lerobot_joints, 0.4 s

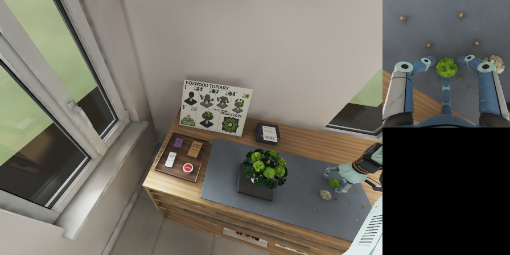R joints 35 67 60 3 50 -147, 527 -379 817, 0 0 -100, -34 94 0, 50, tips 0 -33 147, 28 16 147, -29 16 147. Torso joints 320. Base. Head 15 48. Camera 44 230 1570, 65 17 -74, 26 -97 0
{"j1.pos": 35.1, "j2.pos": 66.8, "j3.pos": 59.7, "j4.pos": 3.0, "j5.pos": 50.3, "j6.pos": -146.9, "grip.pos": 35, "thumb_x.pos": 0.0, "thumb_y.pos": -32.7, "thumb_z.pos": 146.9, "index_x.pos": 28.5, "index_y.pos": 16.3, "index_z.pos": 147.0, "middle_x.pos": -28.7, "middle_y.pos": 16.4, "middle_z.pos": 147.3, "t1.pos": 320.5, "forward.pos": 0.0, "left.pos": 0.0, "turn_left.pos": 0.0, "pan.pos": 14.9, "tilt.pos": 48.1}

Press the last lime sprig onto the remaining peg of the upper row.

{"j1.pos": 35.1, "j2.pos": 66.9, "j3.pos": 59.7, "j4.pos": 3.0, "j5.pos": 50.2, "j6.pos": -146.9, "grip.pos": 26, "thumb_x.pos": 0.0, "thumb_y.pos": -26.7, "thumb_z.pos": 146.9, "index_x.pos": 23.5, "index_y.pos": 13.3, "index_z.pos": 147.0, "middle_x.pos": -22.7, "middle_y.pos": 13.4, "middle_z.pos": 147.3, "t1.pos": 320.5, "forward.pos": -0.1, "left.pos": 0.0, "turn_left.pos": 0.0, "pan.pos": 14.9, "tilt.pos": 48.1}
